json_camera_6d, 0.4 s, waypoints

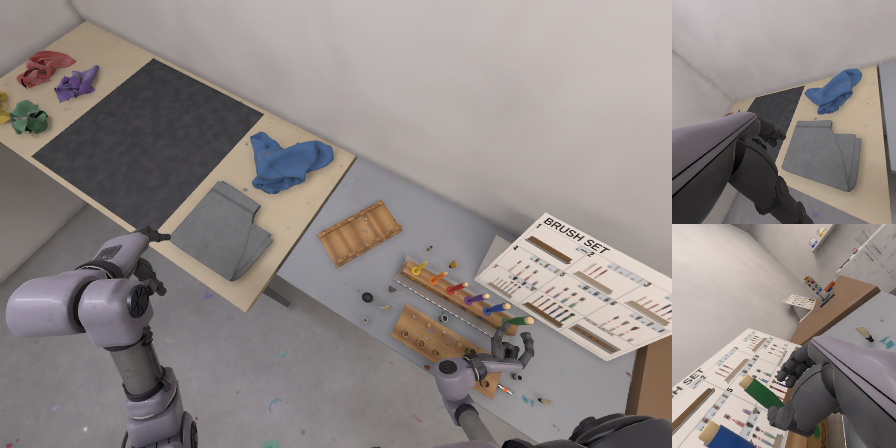R 485 291 737, 54 -75 39, 84 48 -23, 34, tips 15 22 124, 23 71 125, 5 71 125, -11 40 66, -27 37 59. L -368 82 575, 0 38 93, 23 90 -37, 96, tips 15 12 123, 26 -105 124, 5 -106 125, -16 -106 122, -40 -102 103. Base. Head -14 68. Camera 1685, 0 -38 -93
{"right": {"position": [0.485, 0.291, 0.737], "rotation": [0.014, -0.451, -0.892, 0.844, 0.483, -0.232], "gripper": 0.034, "thumb": [0.015, 0.022, 0.124], "index": [0.023, 0.071, 0.125], "middle": [0.005, 0.071, 0.125], "ring": [-0.011, 0.040, 0.066], "little": [-0.027, 0.037, 0.059]}, "left": {"position": [-0.368, 0.082, 0.575], "rotation": [0.972, -0.217, 0.089, 0.234, 0.900, -0.368], "gripper": 0.096, "thumb": [0.015, 0.012, 0.123], "index": [0.026, -0.105, 0.124], "middle": [0.005, -0.106, 0.125], "ring": [-0.016, -0.106, 0.122], "little": [-0.040, -0.102, 0.103]}, "base": [0.000, 0.000, 0.000], "head": [-0.236, 1.182]}

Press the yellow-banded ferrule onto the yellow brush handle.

{"right": {"position": [0.519, 0.302, 0.691], "rotation": [0.136, -0.324, -0.936, 0.719, 0.683, -0.132], "gripper": 0.034, "thumb": [0.015, 0.022, 0.124], "index": [0.023, 0.071, 0.125], "middle": [0.005, 0.072, 0.125], "ring": [-0.011, 0.040, 0.066], "little": [-0.027, 0.037, 0.060]}, "left": {"position": [-0.368, 0.082, 0.575], "rotation": [0.972, -0.217, 0.089, 0.234, 0.900, -0.368], "gripper": 0.096, "thumb": [0.015, 0.012, 0.123], "index": [0.026, -0.105, 0.124], "middle": [0.005, -0.106, 0.125], "ring": [-0.016, -0.106, 0.122], "little": [-0.040, -0.102, 0.103]}, "base": [0.000, 0.000, 0.000], "head": [-0.236, 1.182]}
